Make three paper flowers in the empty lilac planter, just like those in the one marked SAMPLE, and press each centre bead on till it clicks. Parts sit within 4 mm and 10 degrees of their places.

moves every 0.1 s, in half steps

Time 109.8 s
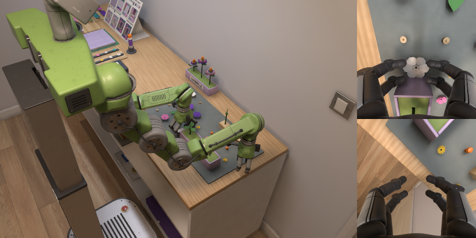C544 R570772465502600498520501598040t518472647i518528646m482528647r482472646e500733445 L507791532501600500583500556037t518526631i518474630m482474630r482526630e431730518

L497506500
L497506500
L497506500
L499504502
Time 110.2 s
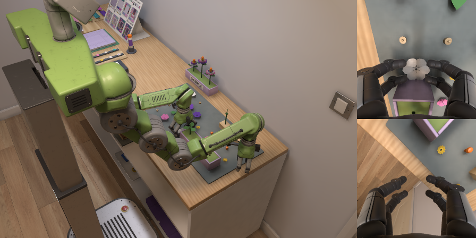C544 R570772465502600498520501598040t518472647i518528646m482528647r482472646e500733445 L507793532500600500583500555037t518526631i518474630m482474630r482526630e431731518

L499504502
L497504500
L497504500
L497502500
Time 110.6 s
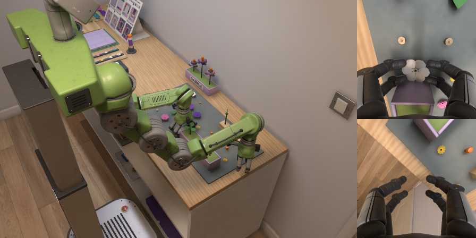C544 R570772465502600498520501598040t518472647i518528646m482528647r482472646e500733445 L507794532500600500583500556037t518526631i518474630m482474630r482526630e431731518

hold
hold
hold
hold
hold
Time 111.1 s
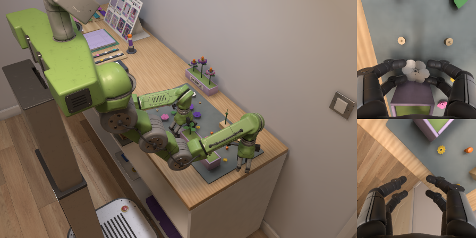C544 R570772465502600498520501598040t518472647i518528646m482528647r482472646e500733445 L507794532501600500583500556037t518526631i518474630m482474630r482526630e431731518

hold
L496500502
L495500504
L494498505
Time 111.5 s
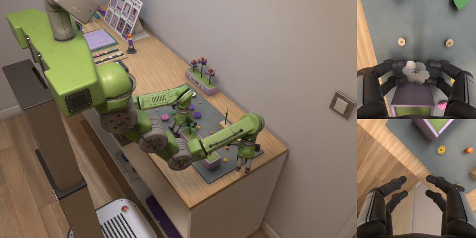C544 R570772465502600498520501598040t518472647i518528646m482528647r482472646e500733445 L507795532500600500583500555037t518526631i518474630m482474630r482526630e431731518

L494498505
L494498505
L494498505
L493498507
